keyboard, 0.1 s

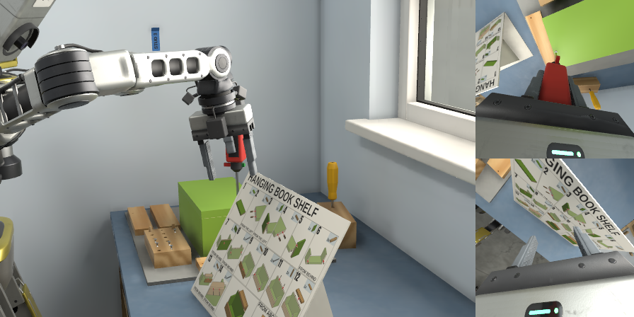R -19 305 1252, 17 98 5, 95 -15 -26, 72. L -19 324 1585, 17 98 -4, 27 -1 96, 42. Base. Camera 613, -1 22 98, 100 3 0

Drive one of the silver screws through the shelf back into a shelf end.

L> x10
